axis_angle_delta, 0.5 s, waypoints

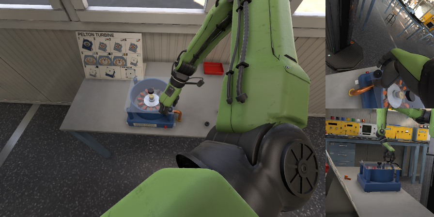R 374 -291 176, 5 -10 -99, -12 99 -10, 40, tips 15 19 124, 24 74 126, 7 74 126, -10 40 66. Base. Head -37 57. Camera 106 -42 743, 43 -33 -84, -61 -80 0

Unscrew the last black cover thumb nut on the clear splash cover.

position: 0.0 0.0 -0.1; rotation: 0.13 -0.01 -0.99 34.3; gripper: 4.0; thumb: 0.0 0.0 0.0; index: 0.0 0.0 0.0; middle: 0.0 0.0 0.0; ring: 0.0 0.0 0.0
base: 0.0 0.0 0.0
